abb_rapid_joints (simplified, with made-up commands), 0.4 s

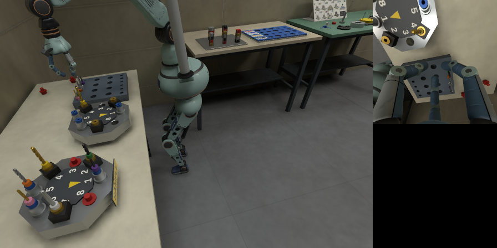R joints -38 26 81 -4 68 72, 428 335 1088, 0 1 -100, 84 -54 -1, 32, tips 0 -24 146, 20 12 147, -21 12 147. Torso joints 288. Base. Camera -39 1194 1437, -3 -77 -63, -100 8 -5
MoveAbsJ [-38.4,25.5,81.1,-4.3,67.7,72.3], v10, fine, tool0;
g_MoveTo 31.5;
Set_thumb [0.0,-24.0,146.2];
Set_index [20.5,11.9,146.7];
Set_middle [-20.6,11.6,146.9];
Set_torso [287.9];
Set_base [0.0,0.0,0.0];

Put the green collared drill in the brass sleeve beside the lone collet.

MoveAbsJ [-28.6,26.7,86.2,-3.8,61.0,77.1], v300, fine, tool0;
g_MoveTo 31.6;
Set_index [20.8,11.6,145.9];
Set_middle [-20.9,11.5,146.1];
Set_base [-0.2,0.0,0.0];
